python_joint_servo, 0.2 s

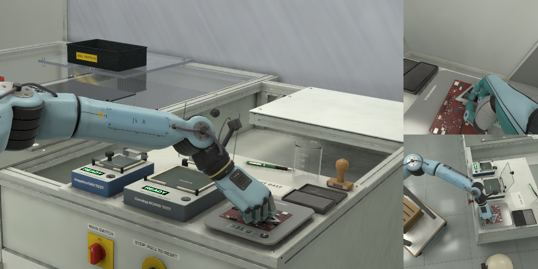R joints -73 87 -73 62 49 43 88, 871 436 18, 31 31 -90, 64 -77 -4, 0, tips 18 34 106, 19 54 108, 7 45 63, -11 43 56, -22 42 51. Torso joints 704. Camera 458 -837 605, 21 93 -29, 98 -20 4
arm.servo_j([-1.268, 1.520, -1.279, 1.081, 0.852, 0.752, 1.536])
arm.gripper.move(0.000)
arm.move_thumb(0.018, 0.034, 0.106)
arm.move_index(0.019, 0.054, 0.108)
arm.move_middle(0.007, 0.045, 0.063)
arm.move_ring(-0.011, 0.043, 0.056)
arm.move_little(-0.022, 0.042, 0.051)
torso.move(0.704)

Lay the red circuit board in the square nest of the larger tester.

arm.servo_j([-1.269, 1.508, -1.281, 1.085, 0.847, 0.759, 1.532])
arm.move_thumb(0.018, 0.038, 0.104)
arm.move_index(0.020, 0.049, 0.105)
